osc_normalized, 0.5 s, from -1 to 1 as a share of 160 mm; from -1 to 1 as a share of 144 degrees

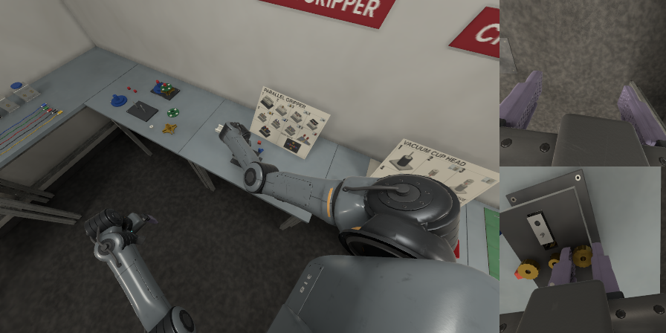R 537 -398 962, 0 0 -100, -8 100 0, 23. L 587 174 1056, 0 0 -100, 0 -100 0, 94. Base. Camera 200 -49 1792, 29 -35 -89, -77 -64 0

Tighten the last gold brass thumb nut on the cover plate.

[0.001, -0.002, -0.001, 0.000, 0.000, -0.032, 0.18, 0.000, 0.000, 0.000, 0.000, 0.000, 0.000, -1.00, 0.000, 0.000, 0.000]
